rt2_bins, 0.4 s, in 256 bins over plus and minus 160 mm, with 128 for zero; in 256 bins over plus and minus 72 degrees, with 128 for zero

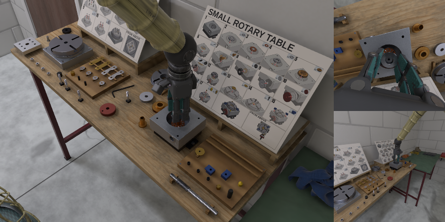R 712 -539 969, 1 0 -100, 57 82 0, 40. Base. Camera 181 -946 1650, 53 45 -71, 65 -76 0

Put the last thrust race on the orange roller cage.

0 128 129 124 128 128 128 185 128 128 128
